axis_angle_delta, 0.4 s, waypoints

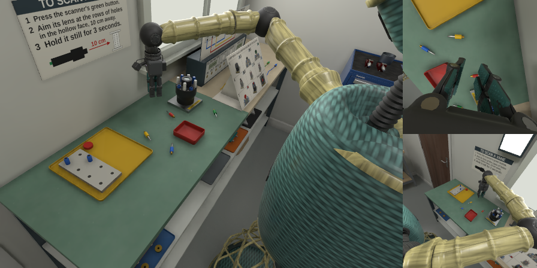R 760 -196 196, -1 0 -100, 75 -66 0, 30. Camera 214 503 743, 30 -69 -66, -87 -48 10

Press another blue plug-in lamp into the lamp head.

position: 2.1 14.7 -1.1; rotation: -0.02 -0.09 -1.00 6.6
